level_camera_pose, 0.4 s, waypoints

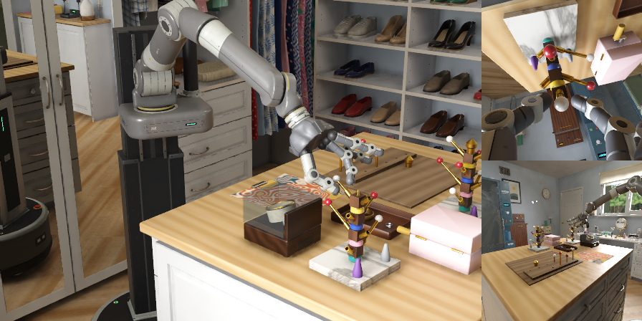R 234 605 1508, 53 74 -42, 79 -25 57, 28, tips 0 -27 176, 30 124 157, 0 24 178, -30 123 159. Base. Camera 823, -1 34 94, 100 2 0
R559651627553574458579475557028t500500500i500500500m500500500r500500500 B500500500

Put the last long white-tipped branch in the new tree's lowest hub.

R547643653538581455590478537027t500499500i500501500r500502498
